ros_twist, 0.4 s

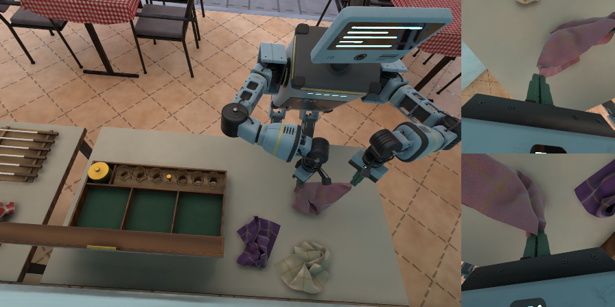R 514 -101 132, 14 0 -99, 70 -71 10, 2. L 523 89 199, 22 -2 -98, -75 -64 -15, 2. Base. Camera 918 -418 1022, -50 3 -86, -5 100 6

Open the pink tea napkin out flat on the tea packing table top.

right_twist: {linear: {x: 0.050, y: -0.007, z: 0.104}, angular: {x: -0.10, y: -0.17, z: 0.37}}
right_gripper: {position: 0.000}
left_twist: {linear: {x: 0.048, y: 0.023, z: 0.068}, angular: {x: 0.11, y: -0.14, z: -0.32}}
left_gripper: {position: 0.000}
cmd_vel: {linear: {x: 0.000, y: 0.000}, angular: {z: 0.000}}
